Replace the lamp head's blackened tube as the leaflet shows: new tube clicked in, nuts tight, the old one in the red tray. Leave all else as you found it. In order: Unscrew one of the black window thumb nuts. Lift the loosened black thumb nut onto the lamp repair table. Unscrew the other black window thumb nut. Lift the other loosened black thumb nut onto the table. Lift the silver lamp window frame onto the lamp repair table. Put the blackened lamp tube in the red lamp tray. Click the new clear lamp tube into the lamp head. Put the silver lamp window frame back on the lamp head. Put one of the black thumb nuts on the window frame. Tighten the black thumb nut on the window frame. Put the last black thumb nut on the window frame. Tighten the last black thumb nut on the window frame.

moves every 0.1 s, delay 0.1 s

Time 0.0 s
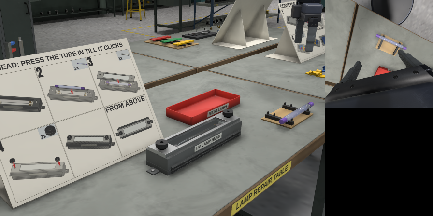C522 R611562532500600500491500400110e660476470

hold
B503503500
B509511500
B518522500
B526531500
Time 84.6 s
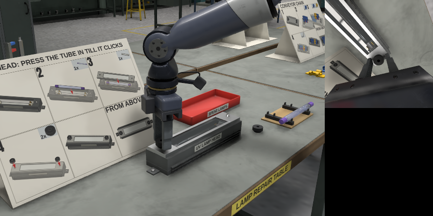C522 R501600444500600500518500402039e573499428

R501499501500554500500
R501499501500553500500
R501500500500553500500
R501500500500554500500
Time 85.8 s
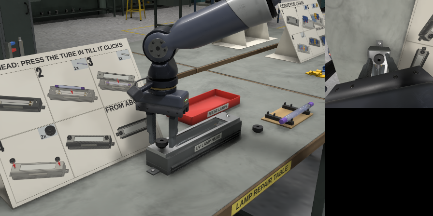C522 R501600445500600500420500560039e573500428

R501499500500553500500
R501499500500554500500
R501500500500550500500
R501500500500531500500
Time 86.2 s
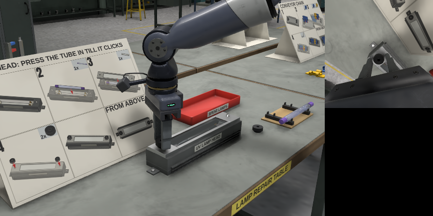C522 R501600444500600500485500599039e573500428

hold
hold
R501499500500500500461
hold
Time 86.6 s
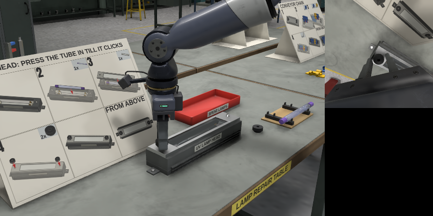C522 R501600444500600500495500600034e573500428

hold
hold
hold
hold
R501498500500492500500
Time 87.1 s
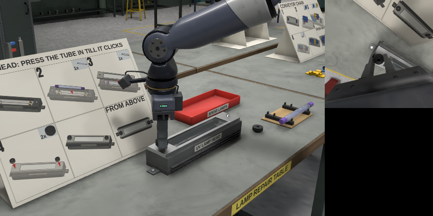C522 R501600444500600500495500600028e573500428

R501496500500481500500
R501496500500466501500
R501496500500454501500
R501496500500449500500
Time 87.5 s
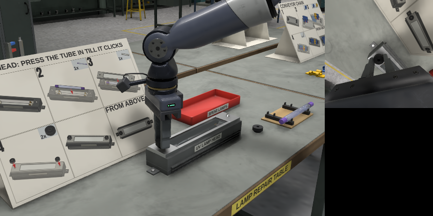C522 R501600445500600500450500587028e573499428

R501496500500447500500
R501496500500446500500
R501497499500447500500
R501497500500447500500
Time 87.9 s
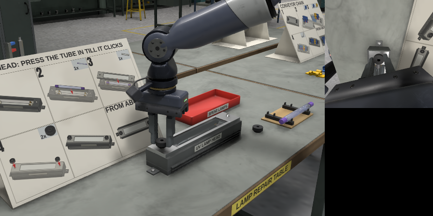C522 R501600445500600500403500525028e573500428

R502497500500447500500
R502497500500446500500
R502497500500446500500
R502497499500446500500
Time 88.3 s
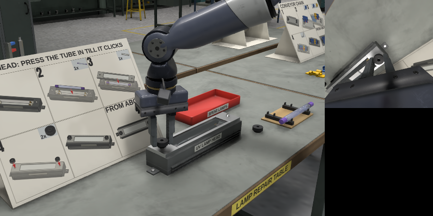C522 R501600445500600500414500449028e573500428

R502497499500446500500
R502497499500447500500
R502499500500447499500
R501500501500447500500
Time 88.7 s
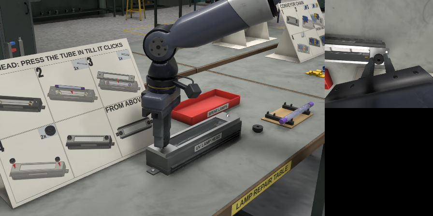C522 R501599444500600500478500403028e573499428

R501500500500447500500
R501499500500447500500
R501499500500447500500
R501499500500446500500
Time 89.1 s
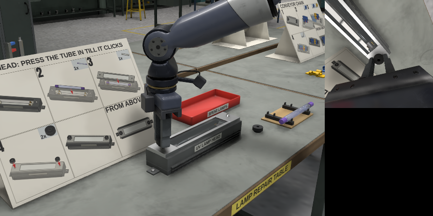C522 R501599445500600500554500416028e573499428

R501499500500447500500
R501499500500447500500
R501500501500446500500
R501500501500447500500
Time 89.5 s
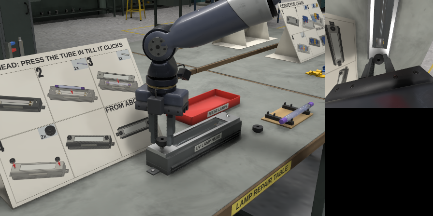C522 R501599444500600500598500480028e573499428

R501499500500447500500
R502499500500447500500
R502499500500447500500
R501499500500447500500
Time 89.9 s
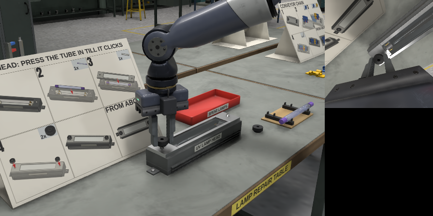C522 R501599444500600500583500556028e573499428

R501499500500451500500
R501499500500469501500
R501499500500489501500
hold
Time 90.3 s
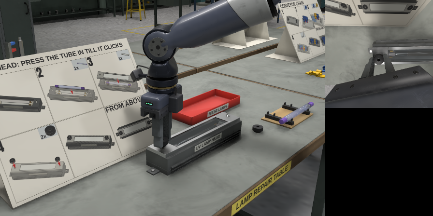C522 R501599444500600500548500588028e573499428

hold
R500495501500506500500
R500491500500511500500
R501486499500513500500
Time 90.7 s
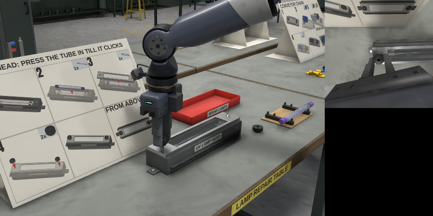C522 R501597444500600500555500583028e574499428

R501485495500513500500
R501488487500513500500
R501492478500513500500
R501496472500512500500
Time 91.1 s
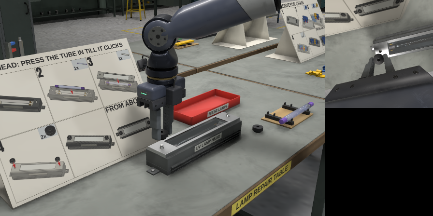C522 R501593439500600500570500571028e576497425

R501499468500512500500
R501501466499513500500
R502504466499513500500
R502514476500513500500
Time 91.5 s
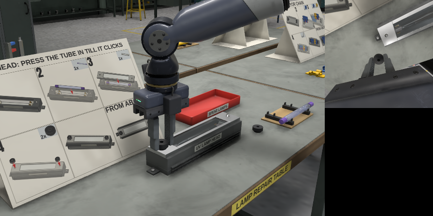C522 R501593425500600500583500556028e576496419

R502524487500513500500
R501528496499513500500
R500526499500513500500
R501523500500513500500
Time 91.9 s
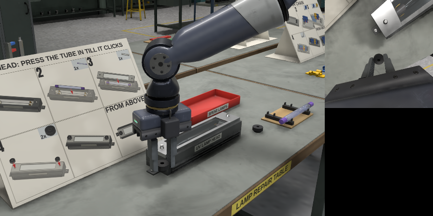C522 R501605421501600500592499539028e571500417

R502520500500512501500
R502517500500512501500
R501513500500513500500
R501510501500513500500
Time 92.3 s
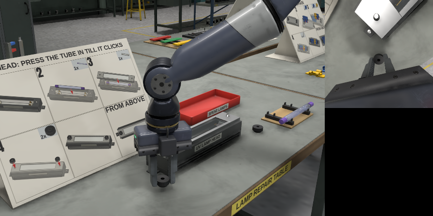C522 R501612421500600500598500521028e568503417

R500507501500512500500
R501503501500508500500
hold
hold
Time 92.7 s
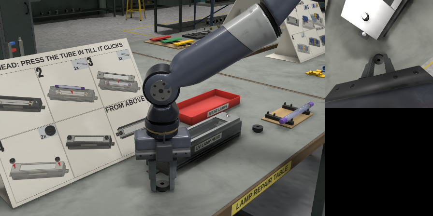C522 R501614421500600500600500509028e567504417

R501500500500499500516
hold
hold
R501499501500500500500
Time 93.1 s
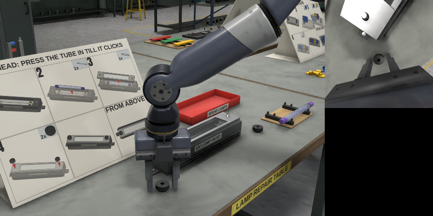C522 R501615421500600500600500509044e567504417

hold
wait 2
R501492500
R502484499500501500500
R502477499500504500500
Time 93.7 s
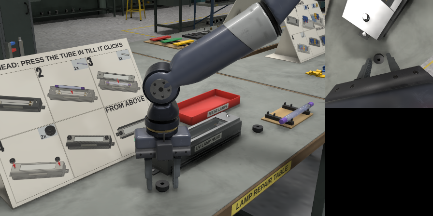C522 R501611421500600500600500509044e569502417

R502474500500508500532
R501469501500511500500
R502466503500513500500
R505468511500514500500
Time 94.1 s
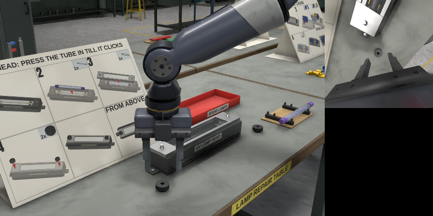C522 R501599421500600500600500493062e574497417

R510475520500514500500
R515485529500514500500
R518493533500514500500
R518498536500514500500
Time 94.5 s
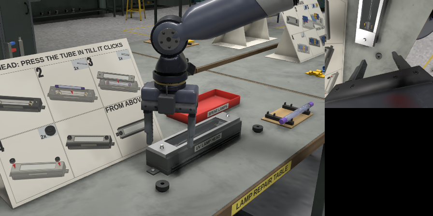C522 R507592432500600500596500472076e580492422

R517500535500513500500
R517500536500514500500
R517500536500514500500
R518500536500514500500
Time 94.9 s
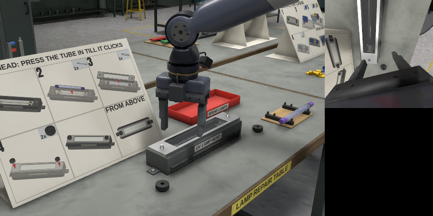C522 R514592448500600500588500453076e585490428

R518500534501513500500
R517500532501513500500
R515500529500514500500
R513505525500513500500
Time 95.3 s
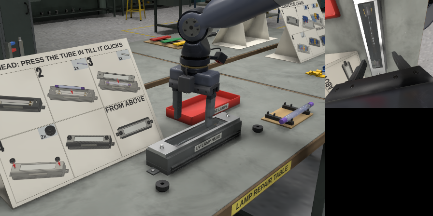C522 R521592462500600500577500436076e588489433

R511511520500510499500
R507516513500506499500
R503518506
R501517502
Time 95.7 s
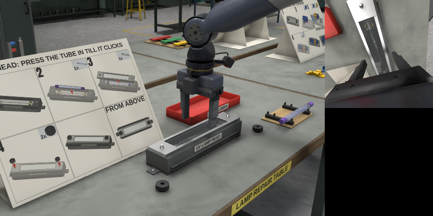C522 R524598468500600500570499429076e587491437

R501514500
R500510500
R500507500
R500504500
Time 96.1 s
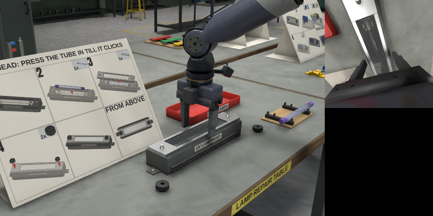C522 R524603468500600500570500429076e584493438

hold
hold
hold
R501499500500500500493
hold
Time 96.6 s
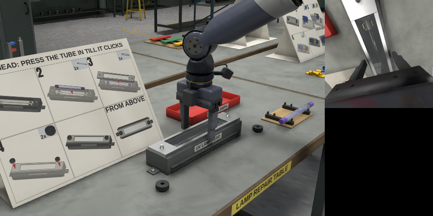C522 R524604468500600500570500429074e584493438

R501499500500500500493
R501499500500500501493
R501500500500500501493
R501500500500500500493
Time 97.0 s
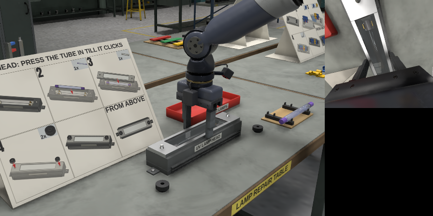C522 R524604468500600500570500429060e584493438

R501500500500500500493
hold
R501500500500500500493
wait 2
R500497500
R500495500
R501492501
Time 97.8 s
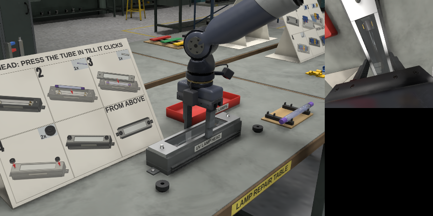C522 R524604468500600500570500429059e585493438

R501491501
R501491500
R501489500
R501488500
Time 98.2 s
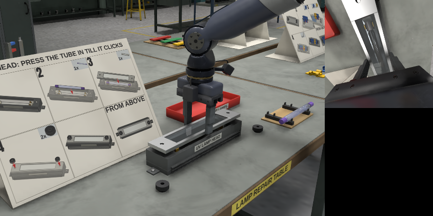C522 R524600468500600500570500429059e586492438

R501489500
R501488500
R502485499
R507487493
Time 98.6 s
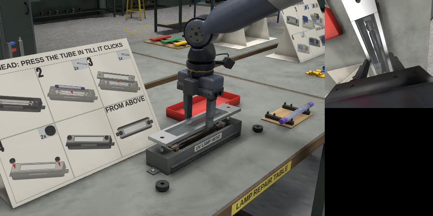C522 R525596468500600500570500429059e589490436

R513491487
R517496483
R519498481
R521499480
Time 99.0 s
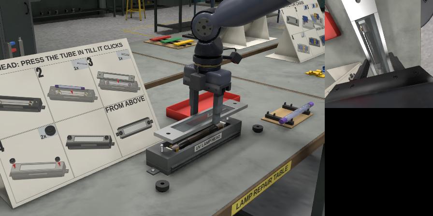C522 R530593462500600500570500429059e594485432

R521498480
R521498481
R521499481
R520504482
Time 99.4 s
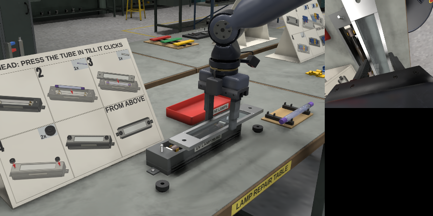C522 R538593453499600500570500429059e601481427

R517510485
R510518491
R503523497
R500525500
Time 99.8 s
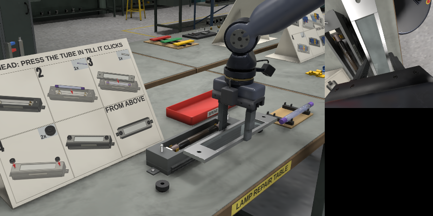C522 R544599448500600500570500429059e600482427

R500523501
R501521501
R501518501
R501514500
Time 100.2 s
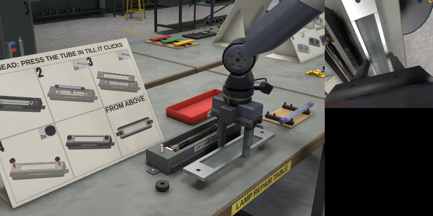C522 R544609448500600500570500429059e593485430

R501511500
R501508500
R500506500
hold
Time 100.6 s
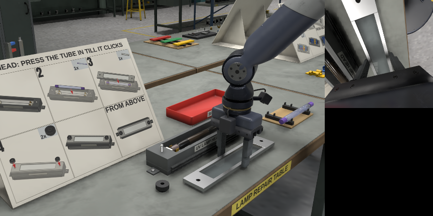C522 R544614448500600500570500429059e590487431

hold
hold
R501500500500500500515
hold
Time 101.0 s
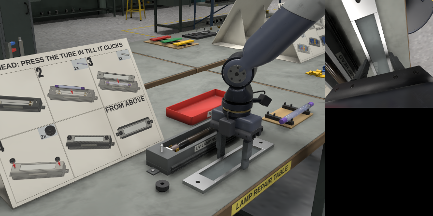C522 R544615448500600500570500429059e590487431

hold
hold
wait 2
R501492500
R501484500
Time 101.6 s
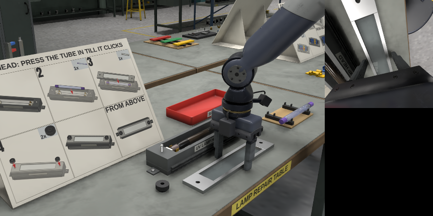C522 R544615448500600500570500429074e591487430

R501477500
R500475500
R500473501
R498473503500500500493
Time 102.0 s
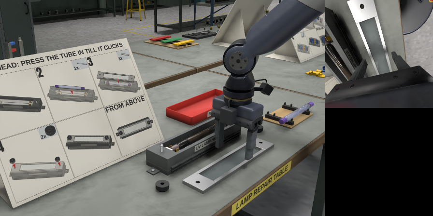C522 R544605448500600500570500429074e598483428

R492478508
R486486513500500500493
R482493517500500500493
R481498519
